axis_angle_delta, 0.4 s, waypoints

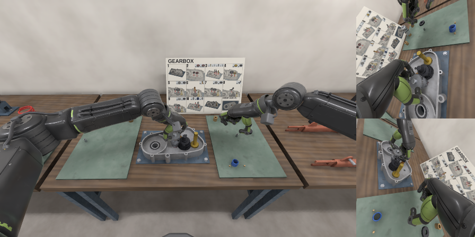R 490 -217 118, 0 0 -100, 64 77 0, 30, tips 15 16 107, 16 78 107, 6 43 74, -10 40 66, -21 39 59. L 483 13 81, -5 11 -99, -65 75 12, 22, tips 17 -21 107, 17 -71 108, 6 -45 64, -10 -43 57, -22 -41 52. Base. Head 0 43. Camera 106 -1 538, 73 0 -68, 0 -100 0

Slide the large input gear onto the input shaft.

right position: 0.0 0.0 0.0; rotation: -0.99 0.09 -0.11 0.1; gripper: 3.0; thumb: 0.0 0.0 0.0; index: 0.0 0.0 0.0; middle: 0.0 0.0 0.0; ring: 0.0 0.0 0.0; little: 0.0 0.0 0.0
left position: 0.0 -0.1 -0.5; gripper: 0.7; thumb: 0.0 -0.2 -0.1; index: 0.1 0.5 -0.1; middle: 0.0 0.0 0.0; ring: 0.0 0.0 0.0; little: 0.1 0.1 0.1
base: 0.0 0.0 0.0
head: 0.1 0.0
